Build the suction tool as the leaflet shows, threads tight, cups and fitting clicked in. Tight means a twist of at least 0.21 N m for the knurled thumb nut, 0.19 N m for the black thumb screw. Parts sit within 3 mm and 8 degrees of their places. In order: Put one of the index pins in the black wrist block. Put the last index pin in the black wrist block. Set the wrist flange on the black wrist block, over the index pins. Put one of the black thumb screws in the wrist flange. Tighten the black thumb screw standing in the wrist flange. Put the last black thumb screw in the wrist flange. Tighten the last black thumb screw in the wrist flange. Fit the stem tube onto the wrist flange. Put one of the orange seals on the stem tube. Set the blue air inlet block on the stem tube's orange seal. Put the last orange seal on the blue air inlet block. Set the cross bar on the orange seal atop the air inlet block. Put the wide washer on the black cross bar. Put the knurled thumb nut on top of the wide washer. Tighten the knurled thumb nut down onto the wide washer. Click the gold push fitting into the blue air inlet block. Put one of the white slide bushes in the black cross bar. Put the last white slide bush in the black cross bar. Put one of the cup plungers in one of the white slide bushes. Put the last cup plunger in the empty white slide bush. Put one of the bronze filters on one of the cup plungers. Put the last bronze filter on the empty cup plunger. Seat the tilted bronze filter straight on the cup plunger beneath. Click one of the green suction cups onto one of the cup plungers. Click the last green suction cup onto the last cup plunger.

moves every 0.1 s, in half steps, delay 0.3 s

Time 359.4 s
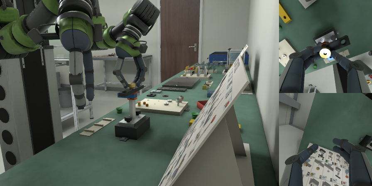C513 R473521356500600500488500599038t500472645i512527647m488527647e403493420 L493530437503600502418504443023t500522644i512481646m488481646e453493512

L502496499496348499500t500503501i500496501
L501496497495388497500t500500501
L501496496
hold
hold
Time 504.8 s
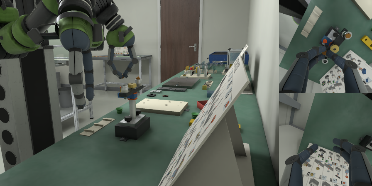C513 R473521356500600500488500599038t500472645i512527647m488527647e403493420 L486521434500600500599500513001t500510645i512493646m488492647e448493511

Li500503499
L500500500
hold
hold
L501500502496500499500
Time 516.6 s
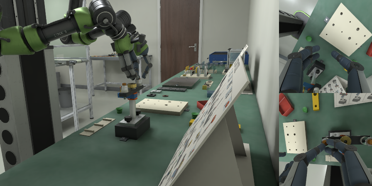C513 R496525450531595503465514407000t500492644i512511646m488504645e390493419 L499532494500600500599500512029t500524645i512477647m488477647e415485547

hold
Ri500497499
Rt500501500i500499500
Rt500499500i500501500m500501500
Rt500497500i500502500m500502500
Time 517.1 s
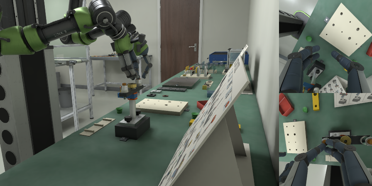C513 R496525450531595503465514407000t500492644i512509646m488504645e390493419 L499532494500600500599500512029t500524645i512477647m488477647e415485547

Rt500496500i500504500m500504500
Rt500495500i500505500m500505500
Rt500493501i500508501m500510501
Ri500509501m500509501
Rt500496501i500504500m500507501
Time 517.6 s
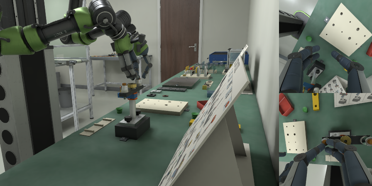C513 R496526450531595503465514407001t500490644i512511646m488505645e390493419 L499532494500600500599500512029t500524645i512477647m488477647e415485547

Rm500504501
Rt500498500i500498500
R498502501496504499500t500499500i500499500
R501504502491506499500
R499504503491506499500
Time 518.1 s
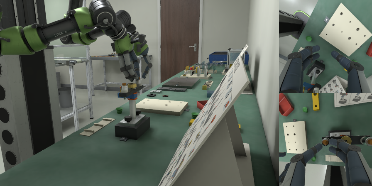C513 R496526450531595503465514407017t500483645i512518646m488516646e390493419 L499532494500600500599500512029t500524645i512477647m488477647e415485547

hold
R498500501497502499500
hold
hold
hold
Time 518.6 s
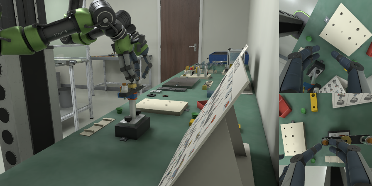C513 R496526450531595498462510408017t500482645i512517647m488516647e390493418 L499532494500600500599500512029t500524645i512477647m488477647e415485547

R500490500
R500482500
R500470500
R499466496
R495468472501504502500
R492476442502510506500t500496500i500504500m500505500 L499496498
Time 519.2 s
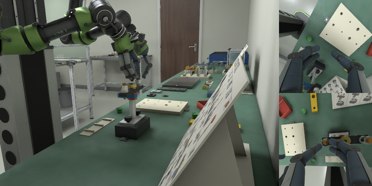C513 R496525450531595498462510408017t500482645i512517647m488516647e390493418 L499532494500600500599500512029t500524645i512477647m488477647e415485547

R487486406502520512500t500489500i500511500m500512500 L498482486502500499500
R480492378504528518500 L496466468504500499500t500496500i500505500m500504500
R476496359503536522500i500507500 L497458438510502497500m500505500
R472498345504542526500 L499460410514504498500t500498500i500501500m500501500
R472504339507546527500 L499464385520508498500t500497499i500503499m500503499
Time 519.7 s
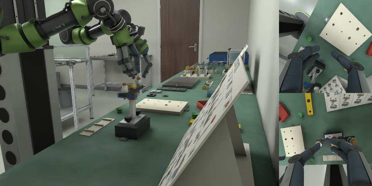C513 R495520441528596497456510411030t500476645i512523647m488523647e390493419 L499531493500600500599500512029t500524645i512477647m488477647e416485547

R473508336509546529500 L500466368524508497500t500499500i500501500m500501500
R475510342508542525500 L497466358526510496500t500498499i500503499m500503499
R477510354509538520500 L495464359526510496500t500497499i500503499m500503499
R478506377505528517500 L492468368522508497500i500503499
R481502405504520511500 L490472383518506496500
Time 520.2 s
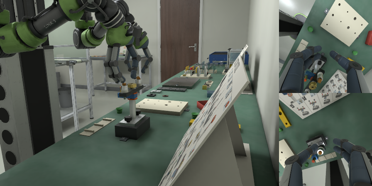C513 R490520411510599497432505427039t500471645i512528647m488528647e393493423 L499524475503599512600496508021t500519645i512482646m488481646e433491539

R487498439 L493490410512504498500t500499500m500501500
R493500471499506504500 L495504439
R497498490 L496510468t500502501i500497501m500498501
hold
Lt500502501
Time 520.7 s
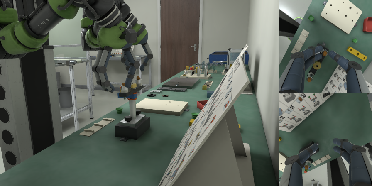C513 R486522390501600500421501439040t500471645i512528647m488528647e401493421 L498519451506597526600493502015t500517644i512485646m488484645e447493515

hold
hold
L502508499
L504516499500498500500
L504524499
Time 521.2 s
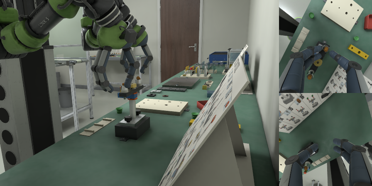C513 R486521389500600500420500440040t500471645i512528647m488528647e402493420 L498520448506596526600493502019t500519645i512482646m488482646e449493511

L502524499
L501522502
L501518502
hold
hold
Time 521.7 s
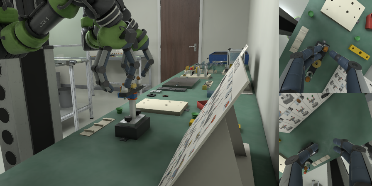C513 R486522389500600500420500439040t500471645i512528647m488528647e402493420 L499523448505596526600494503019t500519645i512482646m488482646e449493511

hold
hold
L497500503
hold
L497500503
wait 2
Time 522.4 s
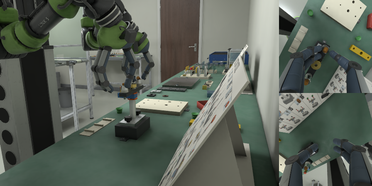C513 R486522389500600500420500439040t500471645i512528647m488528647e402493420 L499526448505596526600494503019t500519645i512482646m488482646e449493511

L499500503
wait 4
Lt500496500i500505500m500504500
L498500501
Lt500496500m500504500
Lt500496500i500505500m500504500
Lt500496500i500505500m500504500
Lt500501500i500505500m500504500
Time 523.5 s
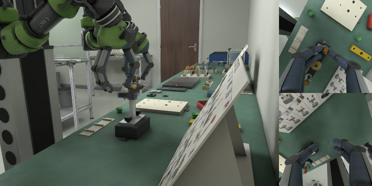C513 R486521389500600500420500439040t500471645i512528647m488528647e402493420 L499526448505596526600494503014t500516645i512485647m488485646e448493512

Li500506500m500504500
Li500501499m500504500
Lm500504500
Lm500505500
Lt500498499i500504499m500501499
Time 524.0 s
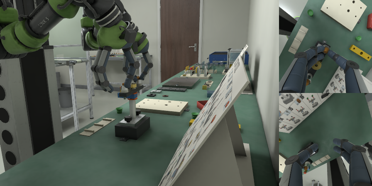C513 R486521389500600500420500439040t500471645i512528647m488528647e402493420 L499526448506596526600493503008t500515645i512489647m488490646e449493511

Lt500497499
hold
L501500502
L503498501i500505499
Lt500498500m500501500
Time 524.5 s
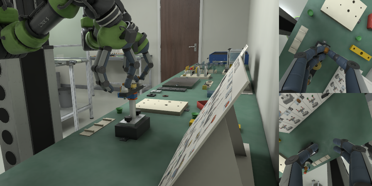C513 R486522389500600500420500439040t500471645i512528647m488528647e402493420 L499526448505596526600494503005t500514645i512489647m488494646e449493511

Lt500497499i500506498
Lm500502499
Li500507497
Li500507498
Lm500501500
